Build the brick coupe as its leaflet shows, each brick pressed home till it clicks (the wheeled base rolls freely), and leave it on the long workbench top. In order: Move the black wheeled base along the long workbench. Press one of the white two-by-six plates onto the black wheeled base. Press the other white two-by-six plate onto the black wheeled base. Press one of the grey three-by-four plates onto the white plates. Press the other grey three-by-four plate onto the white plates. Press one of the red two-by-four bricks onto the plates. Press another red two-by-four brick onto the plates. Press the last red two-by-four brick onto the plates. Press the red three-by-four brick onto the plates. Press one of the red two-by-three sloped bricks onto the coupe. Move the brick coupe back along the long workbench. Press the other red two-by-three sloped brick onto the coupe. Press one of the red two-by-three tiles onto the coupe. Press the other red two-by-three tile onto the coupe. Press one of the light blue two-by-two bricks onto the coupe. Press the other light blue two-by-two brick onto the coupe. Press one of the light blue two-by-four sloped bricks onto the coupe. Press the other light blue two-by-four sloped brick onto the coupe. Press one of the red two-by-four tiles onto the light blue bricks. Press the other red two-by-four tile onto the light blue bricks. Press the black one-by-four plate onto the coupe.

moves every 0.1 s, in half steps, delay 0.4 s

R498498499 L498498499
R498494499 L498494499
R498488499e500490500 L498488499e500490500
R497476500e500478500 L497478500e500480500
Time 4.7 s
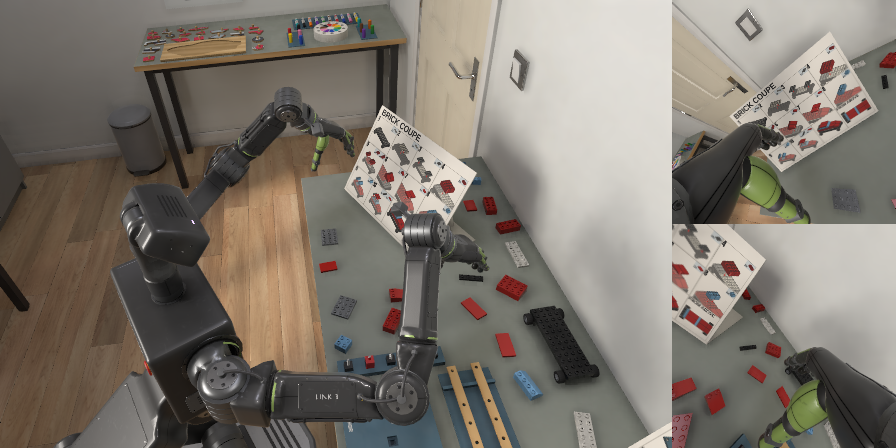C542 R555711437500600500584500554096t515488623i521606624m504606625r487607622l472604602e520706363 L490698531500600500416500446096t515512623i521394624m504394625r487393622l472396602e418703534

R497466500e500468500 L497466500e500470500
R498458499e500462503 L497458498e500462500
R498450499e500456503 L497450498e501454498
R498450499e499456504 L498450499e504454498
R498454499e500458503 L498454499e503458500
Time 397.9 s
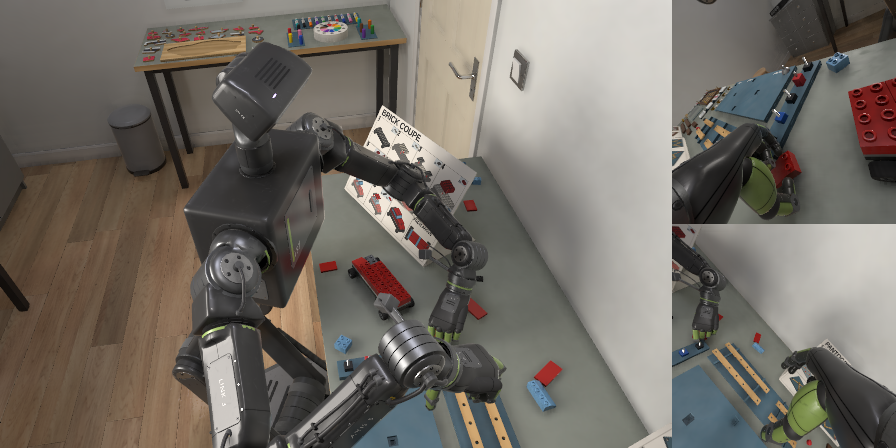C542 R541683352500600501591499541084t515497624i524596626m506597626r490540566l478539559e464679316 L551762432499600497551503586020t517478607i517429608m506457574r490460566l479461559e535709519

Lt501491496i502509495m500500497r500500497l501500497
Lm500500497l501500497
Lt501490496i501510496m500500497r500500497l501499497
Lt501490497m500500497r500500497l500500498
Lm500500497l500500498
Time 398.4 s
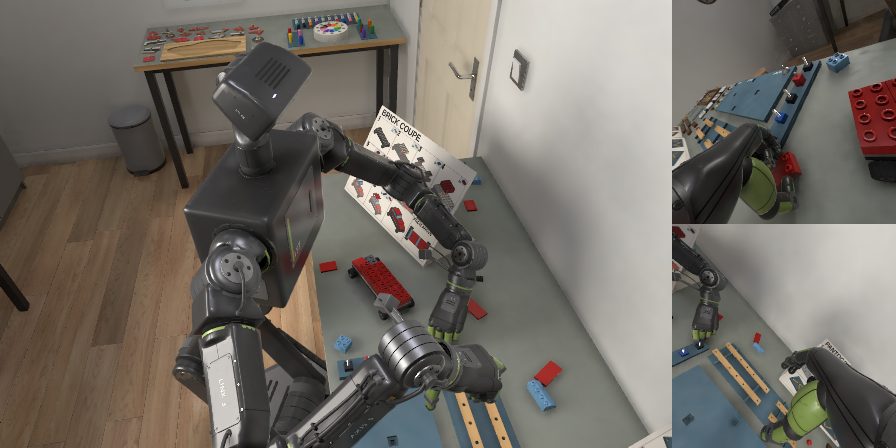C542 R541683352500600501591499541084t515497624i524596626m506597626r490540566l478539559e464679316 L551762432499600497551503586015t517475607i517433608m506456573r490460565l479461558e535709519

Lm500500497r499500497l500500498
L499494502500498500500
L499476502500496500500t500490496m500500497r500499497l500499498
L499456502500490500500
L499440504500480500500e509476522
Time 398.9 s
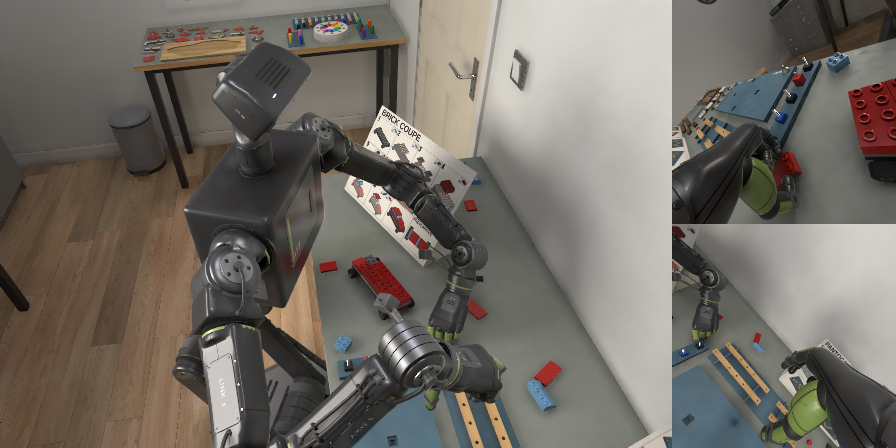C542 R541683352500600501591499541084t515497624i524596626m506597626r490540566l478539559e464679316 L551762432499600497551503586015t518475607i517433608m506456568r491460560l479461554e535709519

L499428504500470500500m500499498r499499499l500499499
L500424500500464500500
L501422498500462500500
L500420500500462500500r500498499
L499420502500462500500
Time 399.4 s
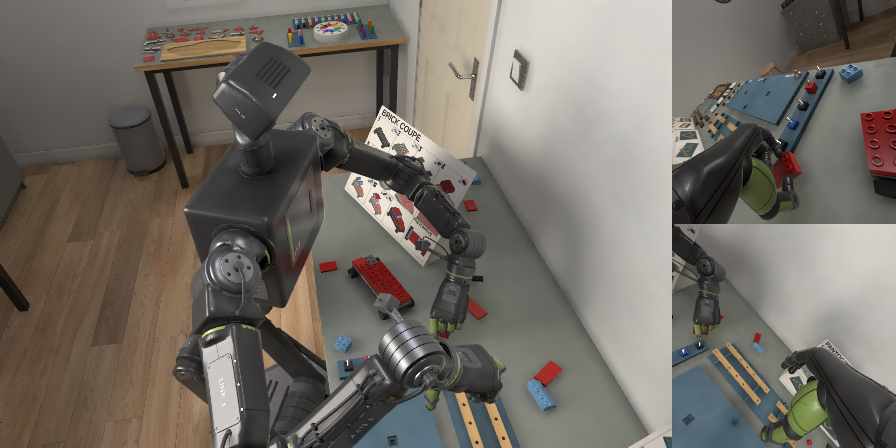C542 R541683352500600501591500541084t515497624i524596626m506597626r490540566l478539559e464679316 L551752432499600497541503591015t517475607i517433608m506456564r490459557l479459552e536706522

L498420503500462500500
L498420503500462500500
L496422502502462501500
L497430500502462501500
L497474500500462500500
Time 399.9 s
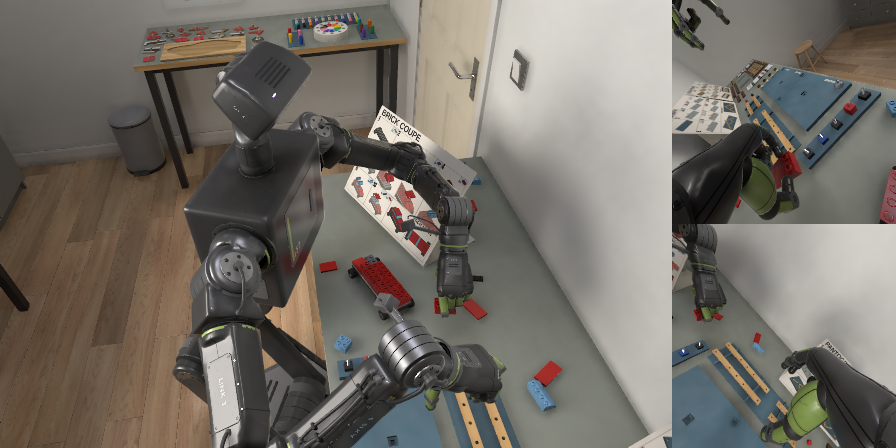C542 R541683352500600501591500541084t515497624i524596626m506597626r490540566l478539559e464679316 L552730431500600497506503600016t517475607i517433608m506455563r490457556l478459551e538699528

L499524502500462500500
L498556503500464500500
L496564505500468500500
L495554504500474500500
L496538502500482500500
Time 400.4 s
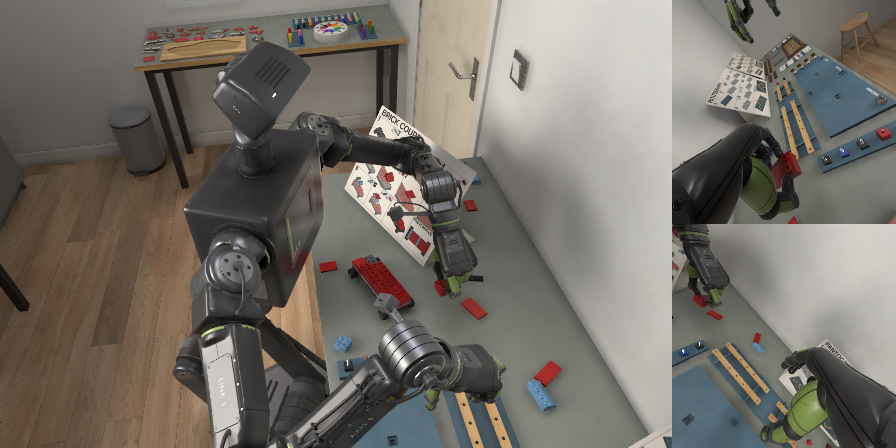C542 R541683352500600501591499541084t515497624i524596626m506597626r490540566l478539559e464678316 L551717431501600498469502595016t517475607i517433608m506455563r490457556l478459551e541695527

L497518500500490500500
hold
hold
hold
B497499504
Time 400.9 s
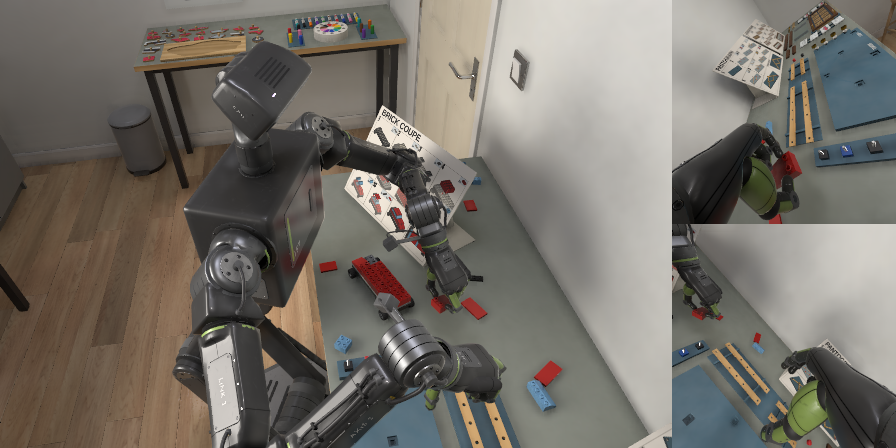C542 R541683352500600501591500541084t515497624i524596626m506597626r490540566l478539559e464679316 L551731432501600498447502585016t517475607i517433608m506455563r490457556l478459551e535703527

B489498515
B478495531
B468492546
L489496504500500497500 B460490557
B454489564
B452488568
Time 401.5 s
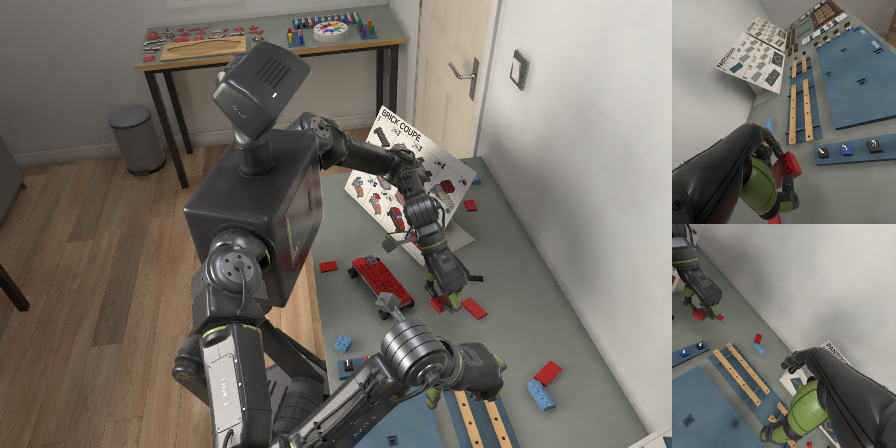C542 R542683354500600501591500542084t515497624i524596626m506597626r490540566l478539559e464678317 L550731433501600499445502583016t517475607i517433608m506455563r490457556l478459551e531704529

B453488567
B457489561
B465491551
B473494539
B484497524
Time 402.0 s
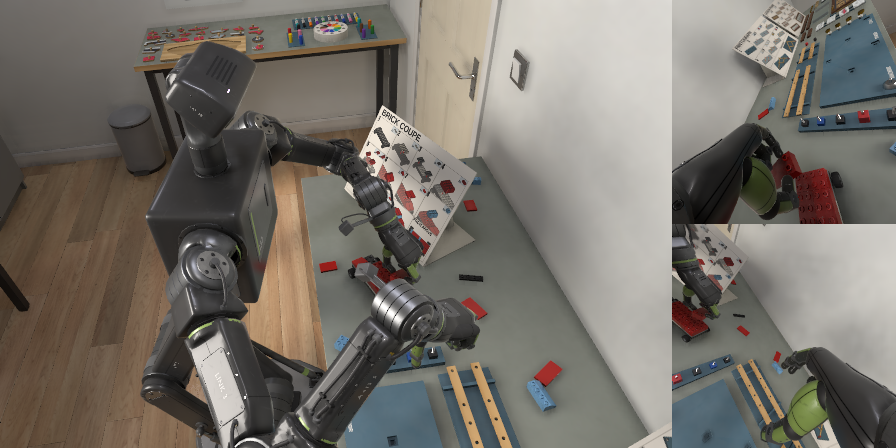C542 R535683375500600501579499561084t515497624i524596626m506597626r490540566l478539559e469678322 L526731455502600499428503570016t517475607i517433608m506455563r490457556l478459551e489704544

B494499509
hold
hold
hold
hold
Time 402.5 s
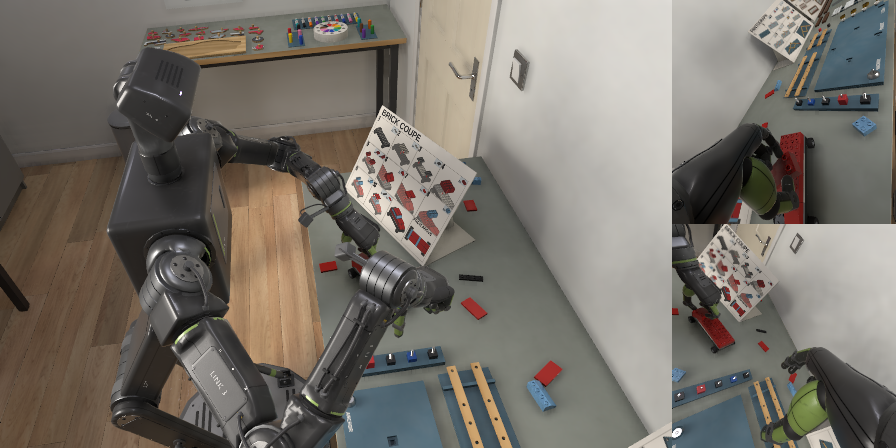C542 R528683390500600501567499574084t515497624i524596626m506597626r490540566l478539559e473679327 L506731467503600499417503556016t517475607i517433608m506455563r490457556l478459551e453704548

hold
hold
hold
hold
hold
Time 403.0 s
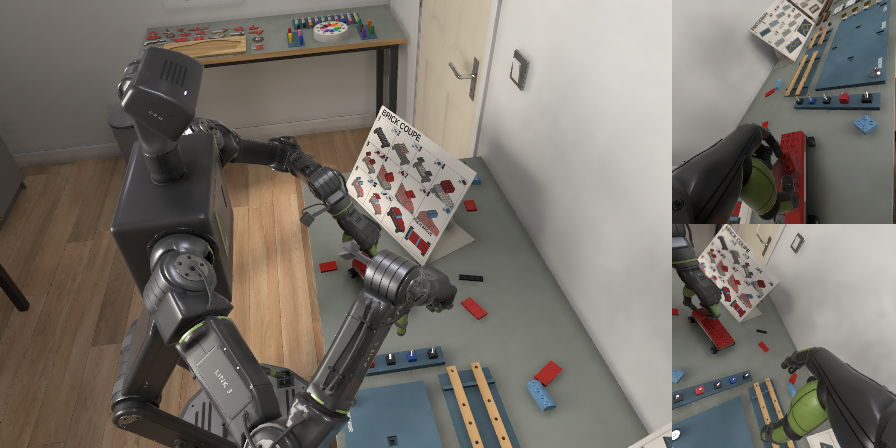C542 R530683391500600501567500574084t515497624i524596626m506597626r490540566l478539559e473679327 L507731468502600499417502556016t517475607i517433608m506455563r490457556l478459551e453704548

L499478502500492500500
L498456503500482500500
L501438506500474500500
L503426510500468500500
L507420520500464500500
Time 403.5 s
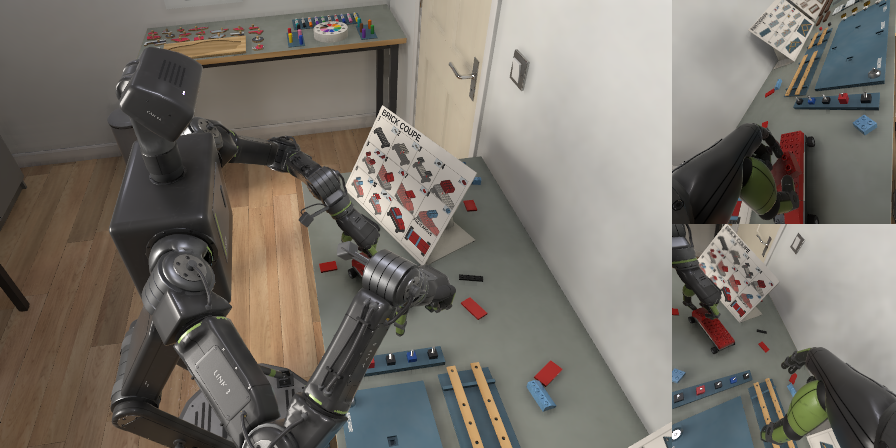C542 R530683391500600501567500574084t515497624i524596626m506597626r490540566l478539559e473679327 L506731468502600499417502556016t517475607i517433608m506455563r490457556l478459551e453704548

L510424533500462500500
L516444552500464500500
L522472564500464500500
L523516563500462500500
L520552550502462501500
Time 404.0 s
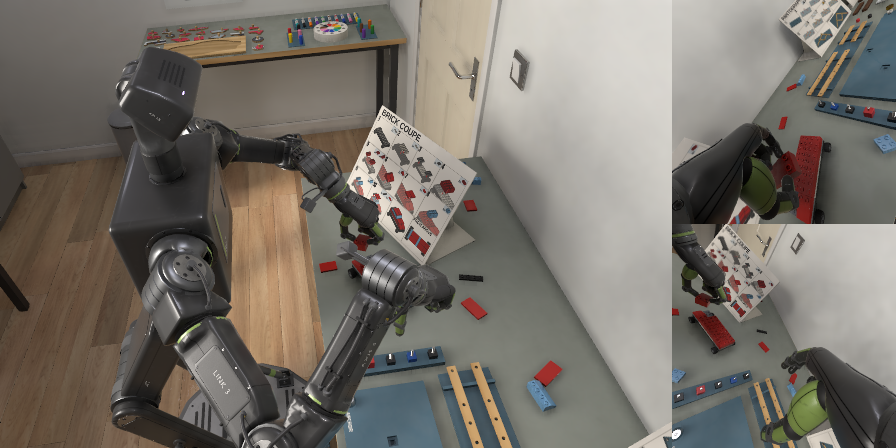C542 R529683391500600501567499574084t515497624i524596626m506597626r490540566l478539559e473679327 L507714470502600499405502533016t517475607i517433608m506455563r490457556l478459551e461700544

L515572534502464501500
L509578522500464500500
L504582515501462498500
L500582510501462498500e480536483
L499580504500466500500e486534479
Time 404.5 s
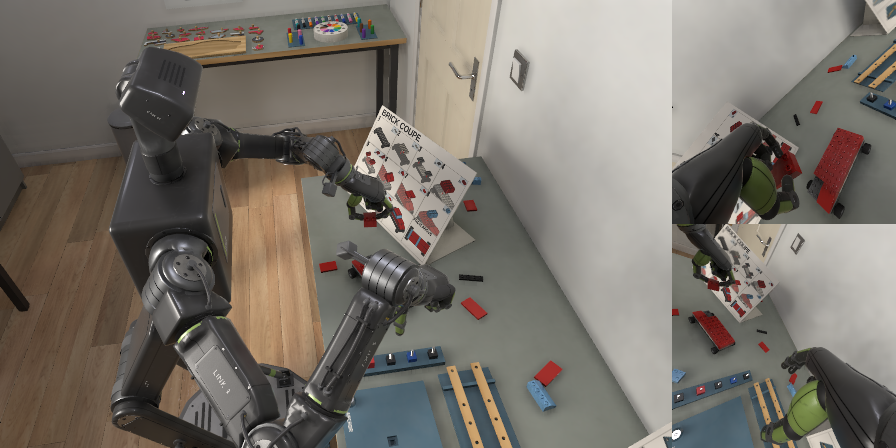C542 R529683391500600501567499574084t515497624i524596626m506597626r490540566l478539559e473679327 L513713485502600500400502497016t517475607i517433608m506455563r490457556l478459551e460699547

L500574500500468500500e488534473
L498562499501476498500e489528479
L498544499501488498500
L499524502
hold
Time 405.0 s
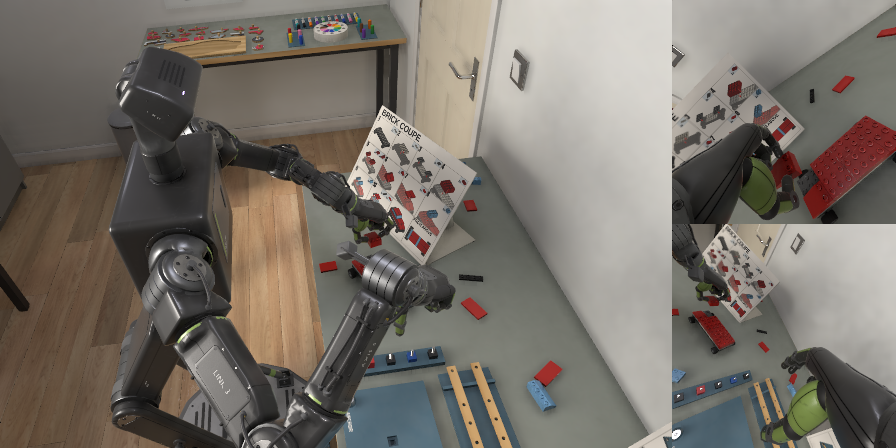C542 R529683391500600501567499574084t515497624i524596626m506597626r490540566l478539559e473679327 L515735489501600501407502463016t517475607i517433608m506455563r490457556l478459551e454709543

hold
L497498500i501509497
hold
hold
hold
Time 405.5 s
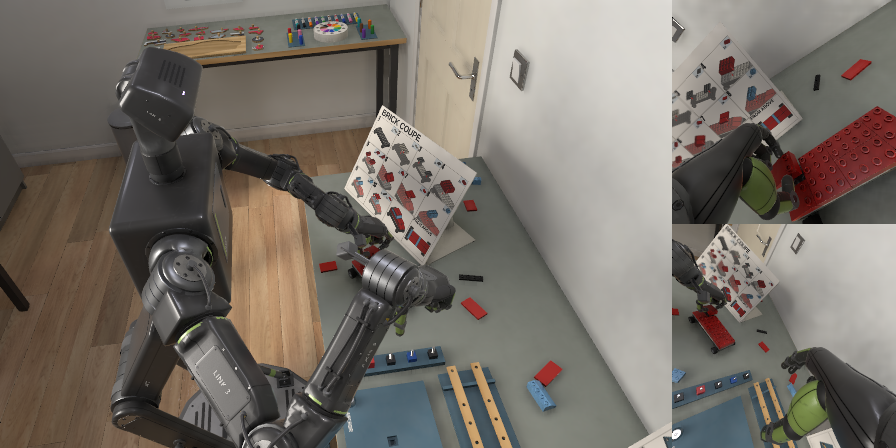C542 R529683391500600501567500574084t515497624i524596626m506597626r490540566l478539559e473679327 L515746488502600501412502453016t517475607i517433608m506455563r490457556l478459551e452713540

L493498502497500498500
L489502504494500498500
L492512504
L495520504
L498518503
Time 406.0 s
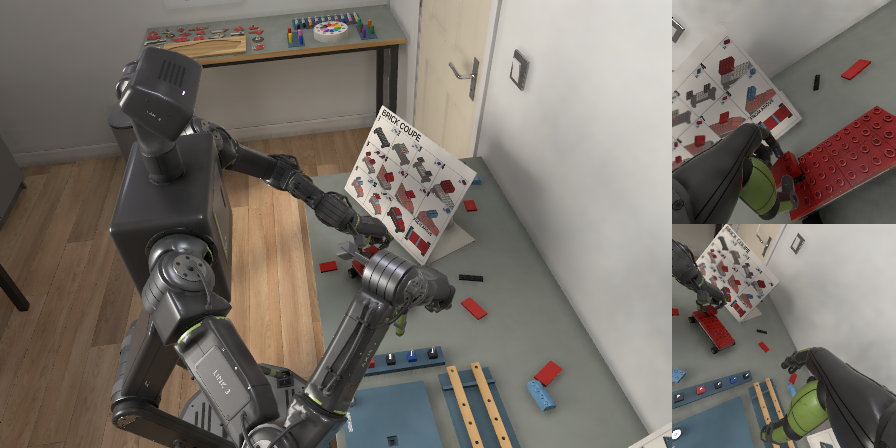C542 R529683391500600501567499574084t515497624i524596626m506597626r490540566l478539559e473679327 L515746488502600501412502453015t517475607i517432608m506455563r490457556l478459551e452713540

L496514502
hold
hold
L499498502
hold
